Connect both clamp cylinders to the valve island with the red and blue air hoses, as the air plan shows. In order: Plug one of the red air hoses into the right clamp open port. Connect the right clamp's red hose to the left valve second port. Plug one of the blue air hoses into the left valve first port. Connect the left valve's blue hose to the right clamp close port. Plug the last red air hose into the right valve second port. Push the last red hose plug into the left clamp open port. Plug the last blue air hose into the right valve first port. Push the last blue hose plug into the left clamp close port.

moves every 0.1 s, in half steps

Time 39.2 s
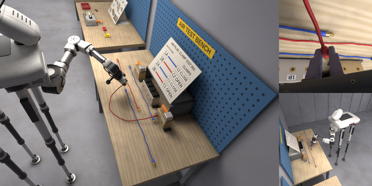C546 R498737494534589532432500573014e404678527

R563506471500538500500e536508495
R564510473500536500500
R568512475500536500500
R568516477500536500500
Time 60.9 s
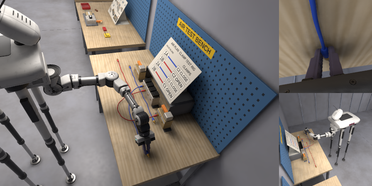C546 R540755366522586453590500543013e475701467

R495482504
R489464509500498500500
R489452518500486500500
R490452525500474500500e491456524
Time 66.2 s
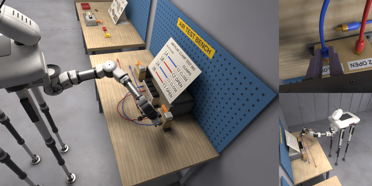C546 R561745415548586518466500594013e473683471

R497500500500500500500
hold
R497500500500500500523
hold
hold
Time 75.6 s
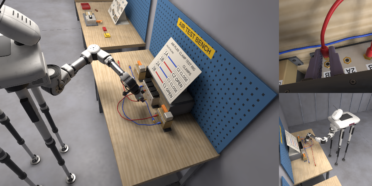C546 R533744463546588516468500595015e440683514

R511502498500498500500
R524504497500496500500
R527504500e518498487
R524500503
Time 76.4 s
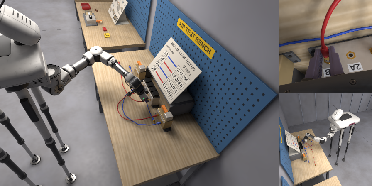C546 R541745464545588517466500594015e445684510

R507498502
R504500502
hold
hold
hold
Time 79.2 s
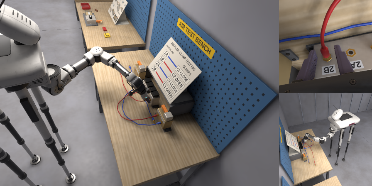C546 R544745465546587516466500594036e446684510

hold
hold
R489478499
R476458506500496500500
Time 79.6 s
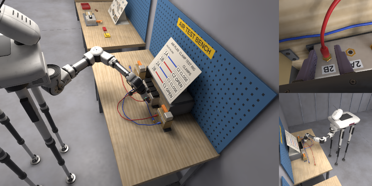C546 R543743465546587516466500594036e445683510

R459444526500486500500
R444442549500474500500e452456521
R439450570500468500500e442456525
R438462584500464500500e439470527
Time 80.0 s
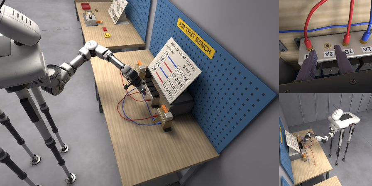C546 R532731475543587524451500587036e435675515

R440476595500462500500e437482529
R441486600500464500500e437486526
R444492600501464502500e438488523
R445496601501464502500e442490519
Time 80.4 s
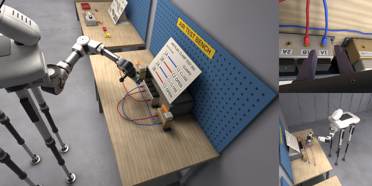C546 R519727496535587535429500570036e421672521

R448500602502464499500e444494518
R449504603502466499500e447498515
R449508603501466502500e451502514
R449510603501466502500e457504511
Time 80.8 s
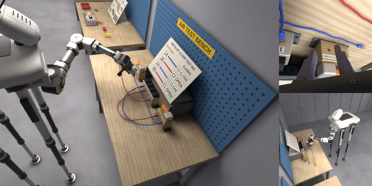C546 R508728518525587543413500550036e410671525

R451512602502466499500e458504510
R451514602502466499500e464506508
R452514600501466502500e470510508
R452516600501468502500e477512507
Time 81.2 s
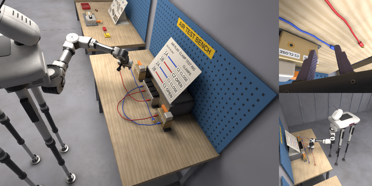C546 R498731541513586548403500526036e402673527

R454520602503468500500e481512506
R455522601502466499500e487518506
R455524598500466500500e491518505
R457526596501468502500e495516504
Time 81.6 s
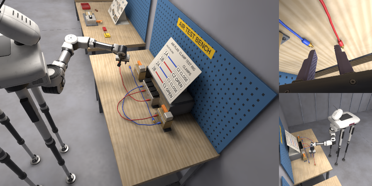C546 R488736563500586550400500501036e398677528

R462528587503470500500
R467528574502474499500
R477528555
R485524537501496502500
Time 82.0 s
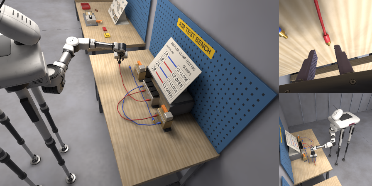C546 R481742579491586550401500483036e399682529

R493514519
R500504506
hold
hold
hold
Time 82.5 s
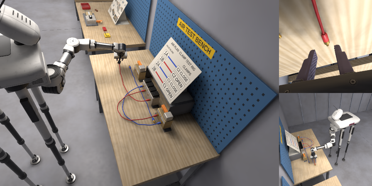C546 R480744582491586551402499483036e399683529

R497522505500496500500e503506500
R495544512499494498500e504518502
R495552515e503524503
R496546511
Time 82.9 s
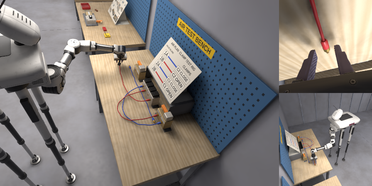C546 R479751584490586550402500480036e400686530

R498532507
R500520503502500499500
R500508503
hold
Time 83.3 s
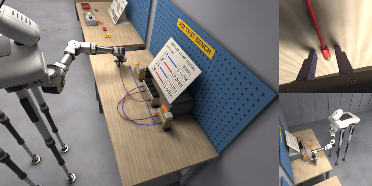C546 R479755585490586551402501480036e400689530

hold
R498504501500500500464
R498500501
hold
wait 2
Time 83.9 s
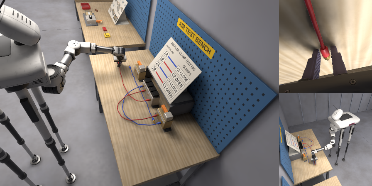C546 R479755585490586551402501480016e400689530

hold
hold
hold
hold
R499482493
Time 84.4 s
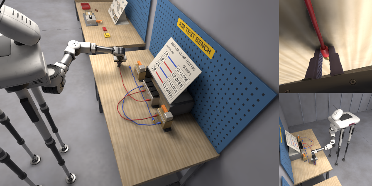C546 R479755585490586550402500480015e400689530

R498466486500502500500
R499454477500512500500
R500450470498524501500e468464497
R504454465498532501500e462466496
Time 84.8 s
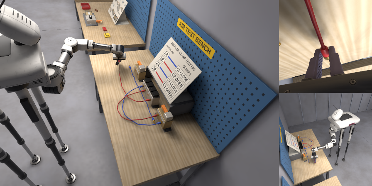C546 R479745580496586551400500492015e395683530

R506462465500536500500e462474496
R509474465500536500500e465482496
R512478465499536498500e468486497
R513482467499536498500
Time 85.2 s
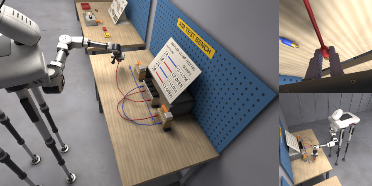C546 R481739572510586550402500520015e387679529

R513486467500536500500
R516490467498536501500
R516492467498538501500
R516494467500538500500e480502499
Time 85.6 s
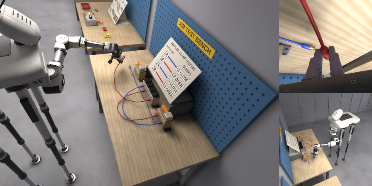C546 R484737564523586545411500546015e382679529

R518496469500536500500e483502499
R519498470500536500500e486504499
R519502470499536498500e487510501
R519504470499536498500e490512501
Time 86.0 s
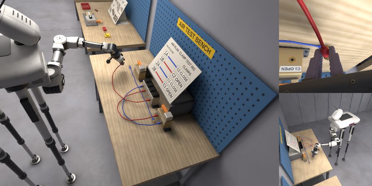C546 R488737558535586537427500569015e378680529

R520506469500536500500
R525508470500536500500
R526508472498536501500
R530512474500536500500
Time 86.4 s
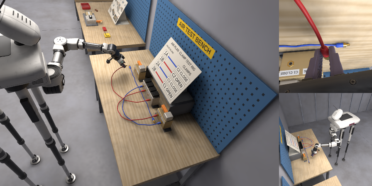C546 R493738551543586526449500586015e378684529

R533516477500536500500e515520505
R535518482500530500500e521520506
R533520489500522500500e525516504
R531518496
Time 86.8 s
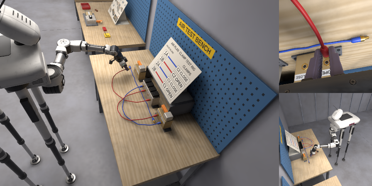C546 R501743548548586517467500594015e382688530

R525516502
R515508502500500500500
hold
hold
hold
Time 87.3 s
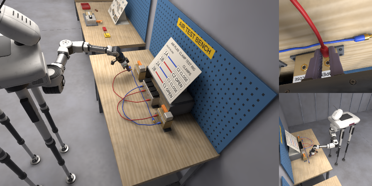C546 R504744548548586517467500594015e386689531

R510502499
R521504500
R525504502
R524502506
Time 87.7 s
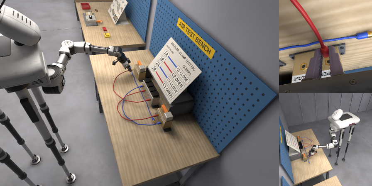C546 R507745548548586517467500594015e390690531

R518500505
R512500505
R512500505
R512500505
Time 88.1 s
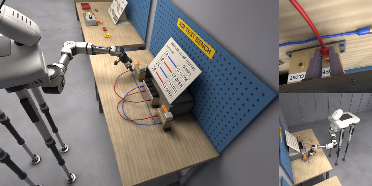C546 R511745550548586517467500594015e393691531

R508500503
hold
hold
R512500505
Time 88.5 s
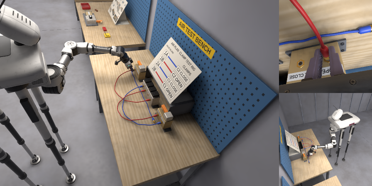C546 R511745550547587516467500594015e394691531

R519500507502500496500
R524500509e516500500
R525498510e517496498
hold
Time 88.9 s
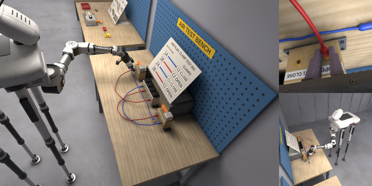C546 R514745550547587516467500594015e397691531

hold
hold
R505498503
R497500500502500499500
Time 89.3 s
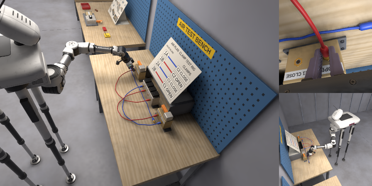C546 R514745550548586516467500594015e397691531

R496500498
hold
hold
R496500498500500500521
hold
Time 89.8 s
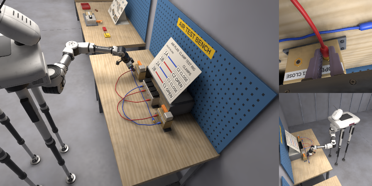C546 R514745550548586517467500594015e396691531

hold
R496498498
hold
hold
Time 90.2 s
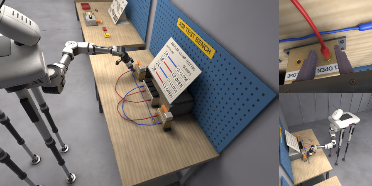C546 R513744550548586517467500594036e396691531

hold
hold
R493480492500500500495
R486458481500502500500
R486442457498514501500
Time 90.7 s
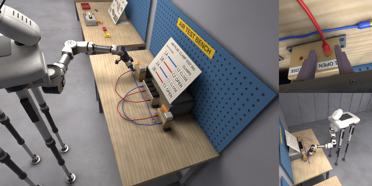C546 R512740548548586517468500595036e394689531

R493438432498528504500e492470497
R504450414498534507500e505472496
R513464403498538507500e520480496
R522478398498538507500e531492496
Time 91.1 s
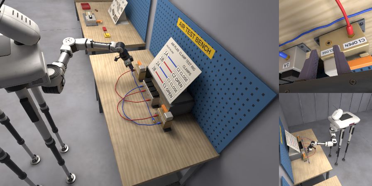C546 R512729531547588505491500600031e395683530

R526486397500538506500e541494496
R529494394500538506500e549498495
R532498394500538506500e557502492
R535504395500538506500e565500489
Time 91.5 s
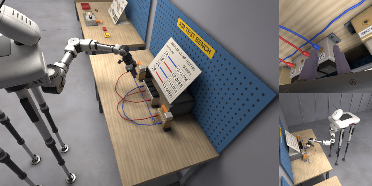C546 R518727508542590492519500598031e405682528

R536506396501538504500
R536510396502536506500
R538512395502536506500e578506477
R539516396501538504500e577506472
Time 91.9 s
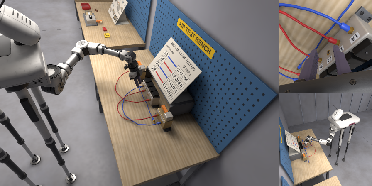C546 R526729485535592482546500589031e421683524

R541518398501538504500e580510467
R541522398504536505500e586512459
R540524401504536505500e582512454
R542526402504536505500e580514448
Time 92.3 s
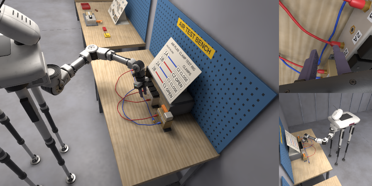C546 R535734463525594476569500572031e439686515

R543528406503536503500e582516441
R539530415504534502500
R533530428504528502500
R527528449503516500500
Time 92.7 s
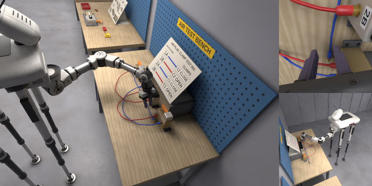C546 R543740444516595473585500553031e454690503

R520524469
R511514485
R503504495
hold
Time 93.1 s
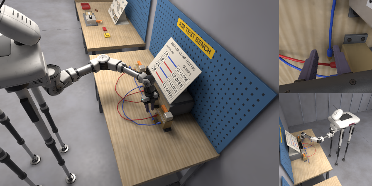C546 R546744439516595474586500551031e458692499

hold
R508522501e506508495
R516542500e506516492
R516550500e511522491
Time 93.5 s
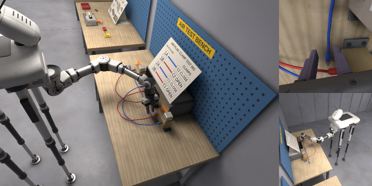C546 R548750439516595474586500551031e459694498

R511544498e511524491
R507530499e508518493
R504520499e503512500
R504506502e503500497
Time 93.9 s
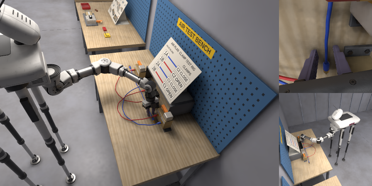C546 R549756439516595473586500551031e460697497

hold
R500500500
hold
R500500500500500500476
hold
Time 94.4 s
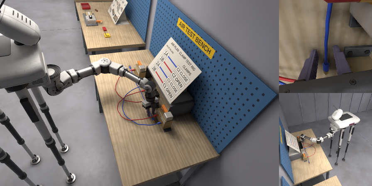C546 R549756439516595474586500551031e460697497

hold
hold
hold
hold
